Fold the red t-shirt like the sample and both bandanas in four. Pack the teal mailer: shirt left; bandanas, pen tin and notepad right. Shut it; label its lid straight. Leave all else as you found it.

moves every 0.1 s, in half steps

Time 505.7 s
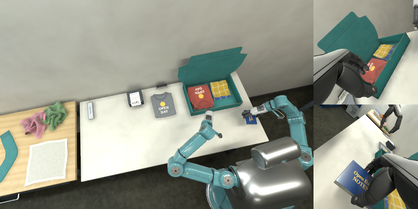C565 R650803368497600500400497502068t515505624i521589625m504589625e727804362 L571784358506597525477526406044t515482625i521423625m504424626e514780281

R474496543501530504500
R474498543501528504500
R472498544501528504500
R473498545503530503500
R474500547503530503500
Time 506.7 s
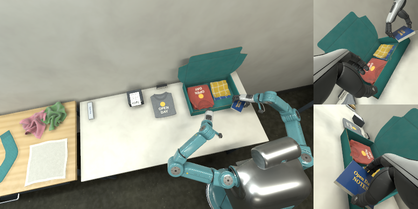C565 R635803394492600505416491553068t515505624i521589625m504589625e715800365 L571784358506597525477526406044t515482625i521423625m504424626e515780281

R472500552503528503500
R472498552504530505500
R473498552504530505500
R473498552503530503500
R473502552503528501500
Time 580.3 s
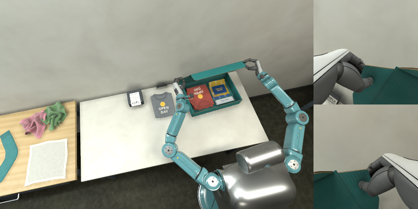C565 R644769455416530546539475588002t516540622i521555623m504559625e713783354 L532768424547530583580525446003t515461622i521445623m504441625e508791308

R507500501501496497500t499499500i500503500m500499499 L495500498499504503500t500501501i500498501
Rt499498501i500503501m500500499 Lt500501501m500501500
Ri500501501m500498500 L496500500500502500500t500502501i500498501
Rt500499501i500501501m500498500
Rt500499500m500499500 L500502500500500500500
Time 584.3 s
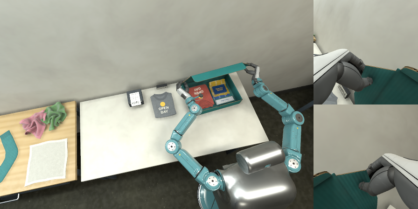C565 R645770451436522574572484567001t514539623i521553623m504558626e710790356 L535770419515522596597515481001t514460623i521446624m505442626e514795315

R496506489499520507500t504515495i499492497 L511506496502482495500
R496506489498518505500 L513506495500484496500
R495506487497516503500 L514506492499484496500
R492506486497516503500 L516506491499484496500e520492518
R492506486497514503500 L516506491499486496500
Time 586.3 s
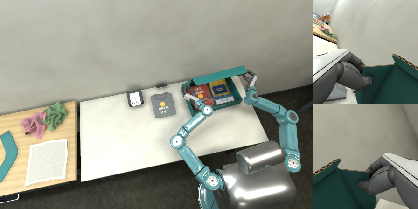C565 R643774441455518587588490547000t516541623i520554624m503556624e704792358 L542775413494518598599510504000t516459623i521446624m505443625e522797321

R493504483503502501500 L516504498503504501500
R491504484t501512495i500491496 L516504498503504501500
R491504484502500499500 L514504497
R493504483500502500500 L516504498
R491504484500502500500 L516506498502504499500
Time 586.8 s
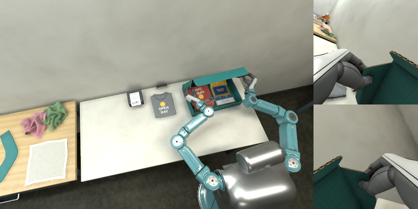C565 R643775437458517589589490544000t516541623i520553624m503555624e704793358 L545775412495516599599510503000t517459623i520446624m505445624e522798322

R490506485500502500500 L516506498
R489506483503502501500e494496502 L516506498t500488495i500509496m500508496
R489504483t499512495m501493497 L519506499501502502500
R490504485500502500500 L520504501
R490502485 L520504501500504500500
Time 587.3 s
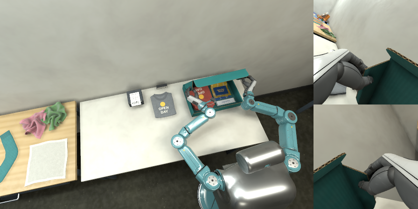C565 R642776433461515591591490541000t517541623i520554624m504554624e703793358 L548777411496515599599510503000t517459623i521446624m505446623e523799322

R489502483500502500500e490512502 L517504500500506500500i499509497m500506497
R487502484e488518503 L515502500
R486502486499500498500e486516503 L516502502e503494501
R489502489499500498500t498512495i500489496m501496498 L516502502
R490500491 L513502501498504501500t498488495i500510496m500504498
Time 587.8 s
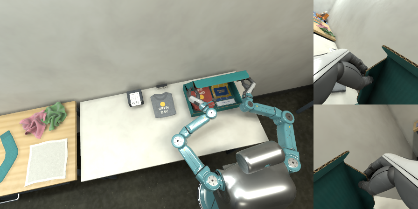C565 R641777430463515592592490539000t517541623i521554624m504553623e700796359 L550777411497514599599510501000t517459623i520445624m504447623e524799323

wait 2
R492500497
hold
Lm500502499
hold
R493498494t497512495m500497499 L508500499
R494498491 L509500494
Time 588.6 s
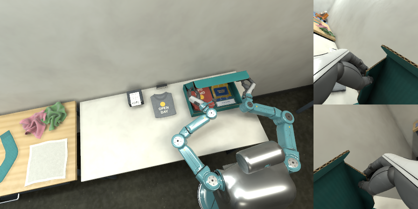C565 R640777429463515592592490538000t517540623i522554624m505553623e700796359 L550777410498515599599510501000t517459623i521445624m504447623e524799323

R495498487 L509500490
R497498482 L509500485t497487494
R498500479 L510500483
R498500479 L510500483
R496498484 L510500487
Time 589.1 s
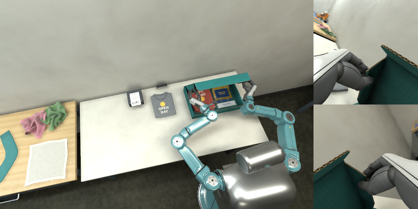C565 R641777425463515592592490539000t517540623i522554624m505553624e702797358 L551777406498515599599510501000t517459623i521445624m504447623e523800322

R496498489 L509500490
Lt496487495
hold
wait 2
Rt496512495i499488495m500498499
R496500500501496497500t497508497i499492497m500499500 L505500502t497492497i500507498m500501500
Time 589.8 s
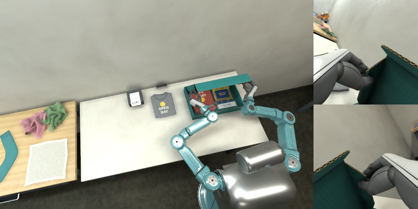C565 R642777423463515592592490538000t517540623i522554624m505553624e702797358 L552777405498515599599510501000t517459623i521445624m504447623e522800321

R501500502500492496500t499502499i500498499 L500500500499506503500t499498499i500502499m500501500
R507498506500488494500t500499500i500501500m500501500 L494498500497510503500t500501500i500499500m500499500
R507496508498488494500t500499500i500502500m500502500 L491496506495510504500t500501500i500499500m500499500
R506492510498490494500t500498500i500502500m500502500e521488494 L492492507495510504500t500502500i500498500m500498499
R505490513498490494500t500497500i500502500m500502500 L491492510495510504500t500503500i500498500m500498500
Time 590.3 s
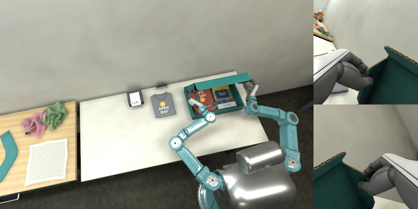C565 R643776425457518589588487545003t517538623i522557624m505556624e707796357 L550776405503517598599512494002t517461624i521443625m504445624e519799319

R505490513497490497500t500492500i500507500m500508500 L489490511494510502500t500508500i500493500m500492500
R506492515497492497500t499487501i500515501m500514500 L489490511494510502500t499514501i500485500m500485501
R504492516496492495500t499482501i500522500m500522499 L489490511494508502500t499518501i499478500m501477500
R504490516496492495500t499483501i499521500m499519499 L490492513494508502500t499518501i500478500m501480500e488486492
R506490515497492497500t499488500i499509500m499519498 L490492513496508501500i500491500m501481499
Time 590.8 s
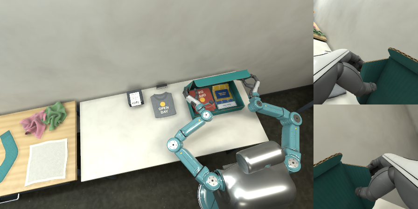C565 R644774429451522584584485553042t516521625i522578625m505577624e711794356 L548774408511522597598514486043t516479625i521421625m504422624e516797317

R505492513499492496500m499505501 L489494511496508501500i500499500m500496500
R504494511499490498500m500498502 L490494508499508503500i500504501m499502501
R504496509501490497500i500498500 L492496507501510504500m499506501
R503498507501492497500 L494498507501510504500i500501500
R500500504501492497500 L497498503501508502500
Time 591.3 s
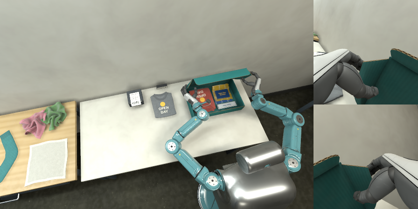C565 R645773431445524580579483559050t515515624i521579625m504580626e714794355 L546773411518524595596517478051t515486625i521421626m504420625e513796314

R503500501502492499500 L497500499501508502500
R512502497502492499500 L491502493501506502500
R522504495501494497500e533498485 L481502486499506503500
R534506493500492496500 L473504481497510503500
R543506489500488496500 L465508473497512503500
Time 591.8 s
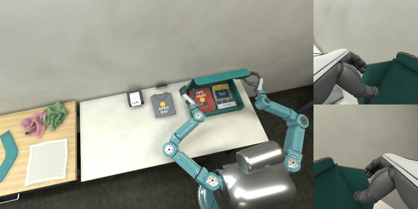C565 R649773430440524576574481564050t515515624i521579625m504580626e721794351 L542773408524525594594519471051t515486625i521421625m504420625e508797309

R550508484500486494500 L462510466498514505500e456500438
R553510481499484492500 L460510460497516508500e454496428
R552510479499482492500 L462512459497518508500e457496427
R545512482501480491500 L466512464497518510500
R533508491504482488500 L472508479499518513500
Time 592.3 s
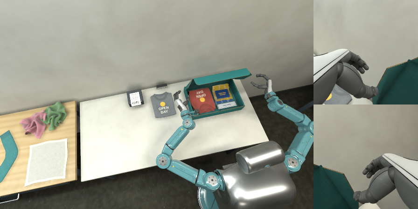C565 R662776425431529566562476575050t515515624i521579625m504580626e737795339 L533777398536529589587524457051t515486625i521420625m504420625e497797291

R523500497508482484500 L477500492500518517500
R515498505511482480500 L479498502503518523500
R511496511513482478500 L481496507504518526500
R508494514514482477500 L483494511504518526500
R509494516514482477500 L485492510504518526500
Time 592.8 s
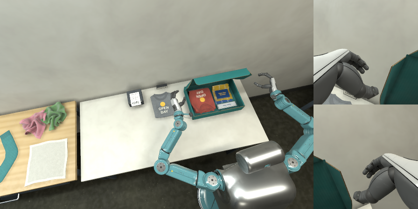C565 R666776426427536558543458580050t515515624i521579625m504580626e742793334 L528776398544535583572542444051t515486625i521420625m504420625e495796284

R507494519514482477500 L486494512504518526500
R506492519515482479500 L486492514504518526500
R504492520515482479500 L489492515504518526500
R502492521514482477500e495468504 L492492516504518526500
R499492520514482477500 L494492517504518526500
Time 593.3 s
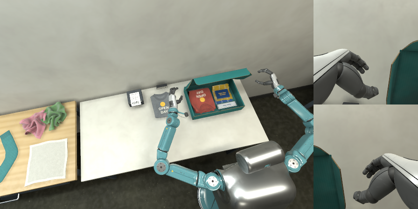C565 R667774431426544551519441579050t515515624i521579625m504580626e742789334 L525775402548544576549559436051t515486625i521420625m504420625e494791284

R500490517514482477500 L495490515504518526500
R502492514512486482500 L498492512505514522500e505454502
R505490513511490485500e490472506 L497492510503512518500e506462504
R503494512509490485500e489496511 L497492510503510518500
R497494514510486483500e486520519 L497494514502512521500
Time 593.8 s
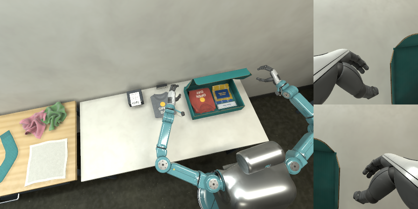C565 R667772435428551547499431573050t515515624i521579625m504580626e739781336 L524773405548551572528569433051t515486625i521420625m504420625e496782285

R493488516513484480500 L500490515503516525500
R494486517514482477500 L502488516504518526500
R494484517516482476500 L504484516506518526500
R492486518516482476500 L502484516506518526500
R490486519514482477500 L502486516505518528500
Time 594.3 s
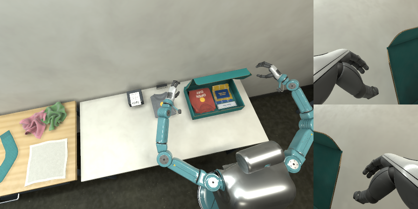C565 R666769440432559542473425561050t515515624i521579625m504580626e731786344 L524769409546559567501575433051t515486625i521420625m504420625e500787296

R490488517515482479500 L503488518505518528500
R489486515517482478500 L503486518505518528500
R487490512516482476500 L503488518505518528500
R486490508514482477500 L505490517504518526500
R485494506511486480500 L507494517503514523500
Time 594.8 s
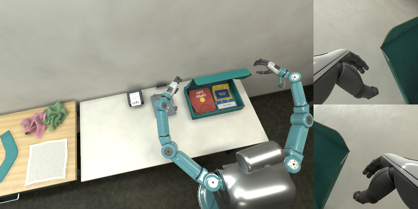C565 R663766443438567540448426544050t515515624i521579625m504580626e718782352 L525766414541567562471574439051t515486625i521420625m504420625e508784308

R482496503507488484500 L511498517500512517500
R471498499503492490500 L522500517498508512500
R460500497500496494500 L536500515498504505500
R451500496498498494500 L547500515497502503500
R445498496499498496500 L552500516496502501500e513486512
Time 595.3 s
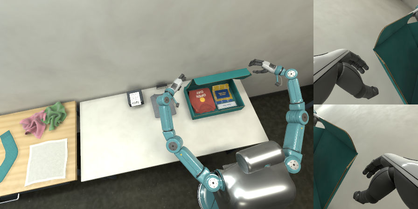C565 R654766443441572537439430538050t515515624i521579625m504580626e710778355 L532766418539572558460570441051t515486625i521420625m504420625e515780315

R452500498499498496500 L546498514496502501500e515488509
R464502497 L536498509
R480500497 L522502506
R491502499
hold
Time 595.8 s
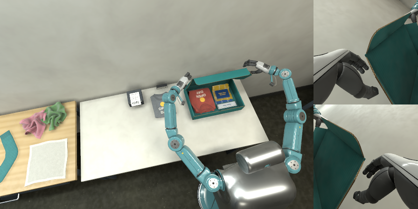C565 R646766442442573536437432538050t515515624i521579625m504580626e707777356 L540766420539573557459569440051t515486625i521420625m504420625e517778316

hold
hold
hold
R499500498497498499500 L502500499498502501500
R496500495 L506500498
R492502490 L509500494497502503500
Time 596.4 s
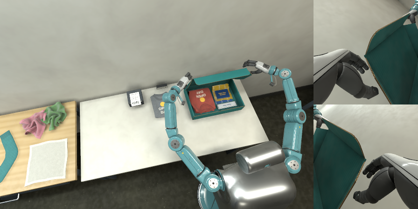C565 R645766441442574535437432538050t515515624i521579625m504580626e706777356 L541767420539574556458568440051t515486625i521420625m504420625e518778317

R492504486499500498500 L510502492
R491504484497500497500 L514502492496500501500
R490504485497500497500 L512506493494502502500
R492506486497500497500 L511506491
R493506483497498497500 L513506488497502503500
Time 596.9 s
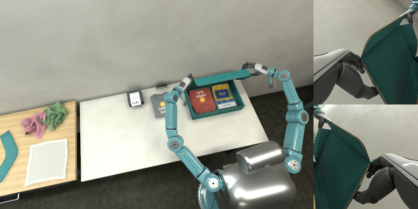C565 R643768437444576533435435540050t514514624i521579625m504580626e710778355 L544768417538576553455565438051t515486625i521420625m504420625e516778315

R493506483499498496500e515496494 L513508488t501500499
R493508483499498496500e515494494 L513506488496502501500t501499499
R493508483t502500500 L512508487
R493508483497498499500 L511508485496500501500
R496508484497498497500 L512510487
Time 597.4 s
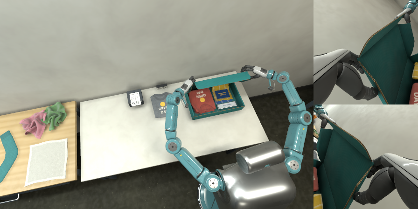C565 R642770433446578531433437540051t514513624i521579625m504580626e714778353 L547770414536579550454562437051t514487624i521420625m504420625e513779313

R496508484t503501501 L513508488498502501500
R495508483499500498500t503502501 L512508487498502501500t502498500
R493510483 L512508487
R493510483t504502500 L512510487t503497500
R491512484 L511510489t503497501
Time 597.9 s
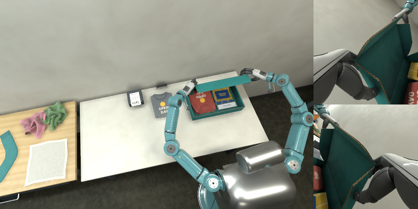C565 R641772429447579531432439540051t514513625i521579625m504580626e717779352 L550772410536579549453561436051t514487624i521420625m504420625e510780310

R492512486 L513510488e488498487
R493510483t503502500 L513510488t504497501
R493510483 L510510487
R493510483t503503500 L513512488
R494512485i501500501 L513512488t504497500
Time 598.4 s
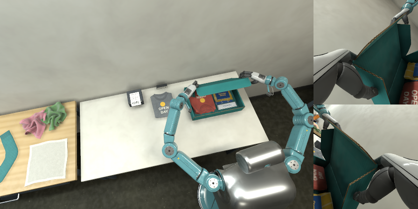C565 R639775425447579531432439540051t515513625i521579625m504580626e721780350 L553775407536579549453561436051t514486625i521420625m504420625e508781306

R496512484 L510512487
R496512484501500502500 L510512487
R494512485t504504499 L510512487502500499500
R497512486 L511514489
R495512487 L509514490501500497500t505497499
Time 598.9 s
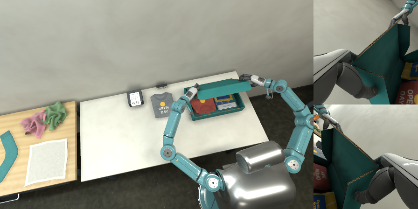C565 R639778421447578531432438539051t515514624i522580626m504580626e725782348 L555778404536579550453562437050t514486625i521420625m504420625e505783303

R496510489501500502500 L507512491
R496508491i499500499 L506508493
Lt505498500
Ri499499499
Rt504503501
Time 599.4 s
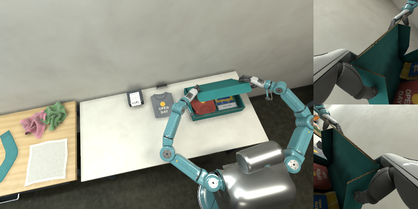C565 R639779420446578532433437539050t515515624i521579625m504580626e726783347 L555779403537578550453562437050t515485624i521420625m504420625e504784302

hold
hold
R499502498 L504504499t505498501
R500506494499500503500 L502508495502500499500
R501512491 L503512490501498497500
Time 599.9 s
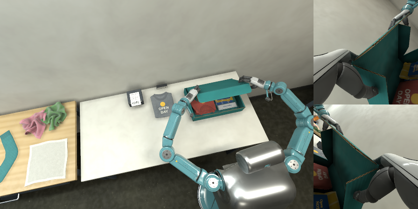C565 R639780419446578531433437539049t515515625i521579625m504580626e727783347 L555780402537578551453563438050t516485625i521420625m504420625e503784301

R502514488501500504500 L504516488503498497500
R504516488 L506518487503498497500
R503516486501502504500t503502500 L504518488
R504518488e516500487 L504520488501498497500t504498500
R502520488 L503520486503498497500
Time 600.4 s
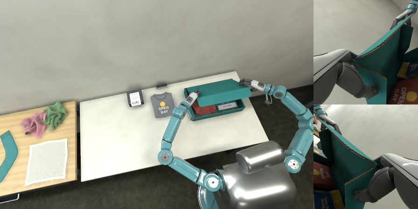C565 R640785416444576533435435539049t515515625i521579625m504580626e731785344 L556785398538576553456565438050t516485625i521420625m504420625e500786297

R502518488501500504500t503501500 L504520488503498497500
R502520488501502504500 L504522488503498497500
R502522488501502504500 L504522490t503499499
R502522488501502504500t503500500 L502522488504500499500t502499499
R503522490501500504500 L503522490503498497500
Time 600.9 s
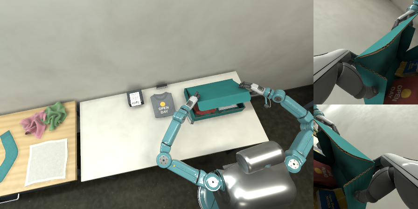C565 R641790413442574535437433539049t515515625i521579625m504580626e735787341 L556790395539574556458568440050t516485624i521420625m504420625e498789292

R501522491501500504500 L503520490503498497500
R501522491501502504500 L501520491
R501522491501502504500t503500500 L501522491503500497500
R501522491 L501522493503498497500t502499501
R501522493501502502500 L501522493
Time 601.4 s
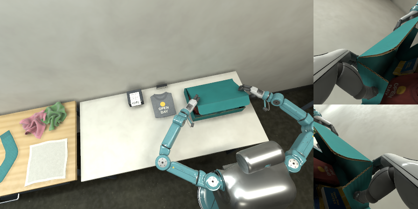C565 R642795411441572536439431538050t515514624i521579625m504580626e738790339 L557795393539571558460570441050t516486624i521420625m504420625e496792289

R503524492501502504500 L501522493502498499500
R501522493 L501524493
R502522495501502502500 L500524496504498499500t502499500
R503520497501502502500t503500500 L500522496e496502491
R501518497 L499518498
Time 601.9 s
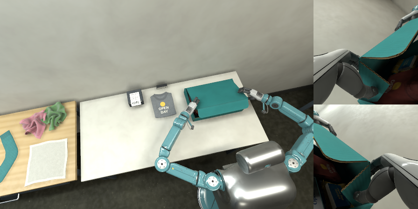C565 R642800409440570538441429538050t515514624i521579625m504580626e740793336 L557801391539570560461572442050t515485625i521420625m504420625e495793286

R501512497501500502500 L499512498t502500500
R500508500 L500508500
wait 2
Lt502499500
hold
R500500500t503497500i500503501m500503500
R503500501499500496500t503491500i500509501m500508500 L498500501496500501500
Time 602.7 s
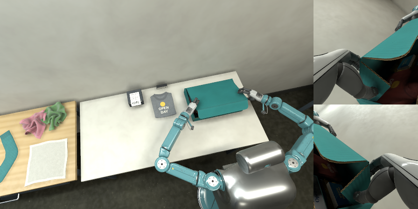C565 R643802409440570538441428538051t515514624i521579625m504580626e740794336 L557802391539570560461572442051t515486624i521420625m504420625e495794286

R505498502497500493500t503483499i500514500m500513499 L498496501493500503500
R508496503494500490500t503481499i500513500m500513500 L498492501488500507500
R512494502490500487500t502483499 L500492500483502511500
R514490503490498485500t498496500 L500492500482502514500i500501500
R512488504491498484500t497503501 L500492500482502514500t502498500i500502500
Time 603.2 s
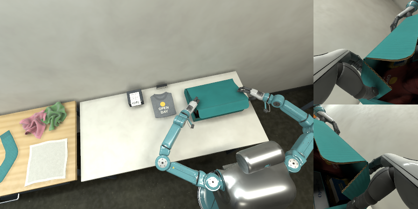C565 R645801409447578533434437542088t518492624i521595626m504595626e739790337 L556800391534579551455561435052t515487624i521419625m504420625e496790288

R508484503491500482500t497506501e490472508 L498494501479502513500
R505484502489500483500e489468509 L499494503479504513500t501498500i500501500
R502482499490504485500 L499496503485502510500t500495500i500504500m500501500
R499480498490510487500t500501500 L501500502490500508500t499494499i500505500m500502500
R496474491490514487500 L500502500t499501500i500502500m501500500
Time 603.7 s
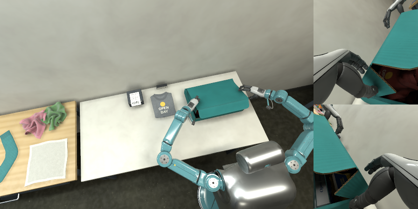C565 R647797409460587527427452549083t515497625i521595626m504595626e736783339 L556799390527589538449546428048t516483624i521419625m504421625e499785294

R496468484491516489500 Lt499503500i500502500
R494462479491518489500 Lt500505500m500499500
R495460476491520489500 Lt500502500i500503500
R494462474489520489500
R494468474490520491500
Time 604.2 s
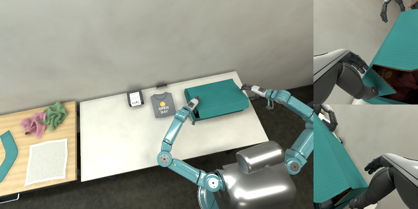C565 R646787403473593524433464565082t515498624i521595626m504595626e733773339 L556799390526589537449546427051t515486624i521419625m504421625e499785294

R492476475491520489500 Li500504500
R491482478491520489500
R485490480493518492500
R480498482493518494500 Li500504500
R472500483492518497500
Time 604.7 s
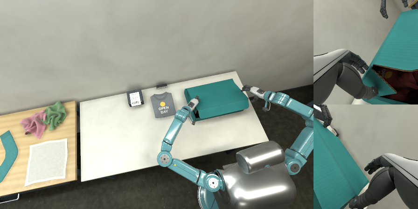C565 R643783397485597521443474578082t515498624i521595626m504595626e728766341 L556799390526589537449546427051t515486624i521420625m504421625e499785294

R461500483492520497500e461466511 Li500504500
R452500483494520496500e453462512
R448500482494518496500e443462514 Li500504500
R445502486492518497500
R443502486492520497500
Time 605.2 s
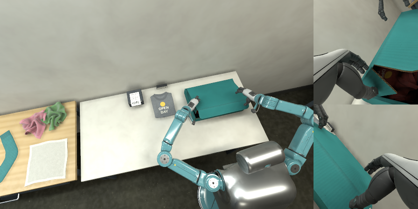C565 R631784393491598516457482589082t515498624i521595626m504595626e715757344 L556799390526589537449545427051t515486624i521420626m504421625e499785294

R445500486494520496500 Li500504500
R447500487494518496500
R451500490492518497500
R456502492492518497500
R465508493492514497500
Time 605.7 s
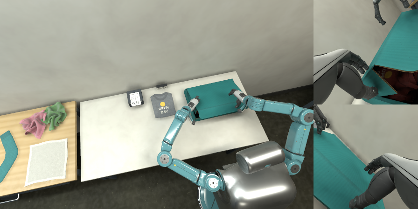C565 R618784390497599510473489596082t515498624i521595626m504595626e697751347 L556799390526589537449546427050t515486624i521421626m504421625e499785294

R470518495493510499500 Li499504499
R474530495493506499500e467500505
R477540496490504497500e473506507
R482536499493504499500e480510508
R489526500496504500500e486510508
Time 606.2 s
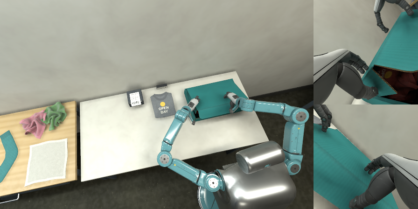C565 R611792388499600503480497598082t515498624i521595626m504595626e689752348 L556799391526589537449546427050t515486624i521421625m504421625e499785294

R496512500e494502502
hold
hold
hold
hold
Li501503500
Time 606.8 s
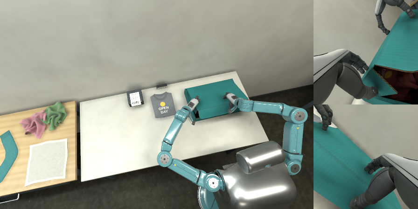C565 R611793388499600502481498598082t515498624i521595626m504596626e688752349 L556799390526589537449546427050t515486624i521422625m504421625e499785294

R501506502503498501500t500505500i500496500m500495500
R505512502512496502500t500511500i500491500m500489500
R505518502517496504500t500511500i500490500m500488500 Li500502500
R504516500519498505500t500499500i500490500m500488500 Li500500501
R501516502521500504500t500505500i501500500m500500499 Li500497500
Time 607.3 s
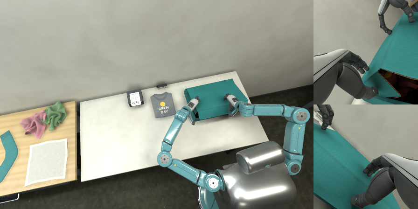C565 R611796389496599515479484596067t516502624i521584626m504584626e692753349 L556800390526589537449545427049t515486624i521423626m504421625e499785294

R499516503523500504500t500506500i500502500
R499514503524500505500t499511500i500500499m500501500
R500514504524500505500i500498500
R500512504519500503500t500507500i500497500
Rt500506500i500496500m500496500
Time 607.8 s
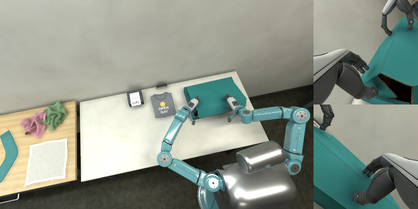C565 R611799390493594533479466592058t515511624i521584626m504585625e693754349 L556800390526589537449545427050t515486624i522421625m504421625e499785294

R501502502503500501500t500505500i500496500m500496500
Rt500506500i500496500
Rt500506500i500496500m500497500
R500500500t500507500m500497500
Rm500496499
Rt500507499i500497499
Rm500496499
Rt501507499i500497500
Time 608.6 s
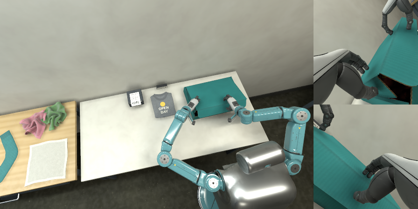C565 R611798390492594534480465592049t515515624i521578625m504580625e693754349 L556800390526589537449545427050t515486624i522421625m504421625e499785294

Rm500496500 L500498500500498500500t500496500i500504500m500504500
Ri500497500 L499488503500494500500t500495500i500505500m500505500
Rt500507500 L499478507498488501500t500495500
Ri500497500m500496500 L500470511498482501500t500496500i500504500m500505500
Rt500505500i500499500m500497500 L500470515498480501500t500496500i500504500m500504500
